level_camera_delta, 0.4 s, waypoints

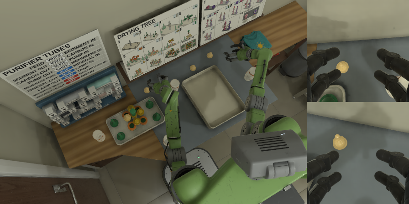R 497 1296 794, -50 70 50, 71 0 71, 52, tips 18 -34 147, 18 34 146, -18 33 146, -18 -34 147. L 12 1216 549, -27 70 66, 92 0 38, 52, tips 18 34 147, 18 -34 147, -18 -34 146, -18 34 146. Base. Camera 1397, 0 95 33, 100 1 0

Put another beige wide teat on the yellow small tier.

R485480497498502498501t500500500i500500500m500500500r500500500 L499510483498510499501t500500500m500500500r500500500 B500500500
